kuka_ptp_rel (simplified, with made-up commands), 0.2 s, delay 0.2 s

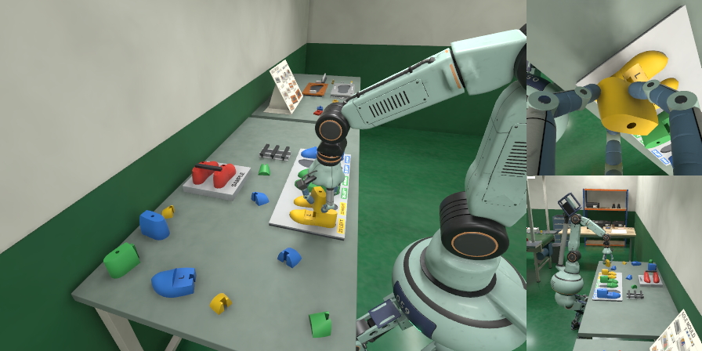R joints 43 -10 126 2 53 57, 221 -232 125, -5 -11 -99, -18 -98 12, 38, tips 0 -26 145, 24 13 146, -24 13 146. Torso joints 120. Base. Camera 560 293 598, -25 -81 -54, -95 31 -1

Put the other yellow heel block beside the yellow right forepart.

PTP_REL {A1 9.60, A2 1.34, A3 0.17, A4 7.85, A5 -1.55, A6 -31.69}
GRIP(23.1)
SET_index({index_x -1.1, index_y 0.7, index_z 0.2})
SET_middle({middle_x 0.4, middle_y 1.1, middle_z 0.3})
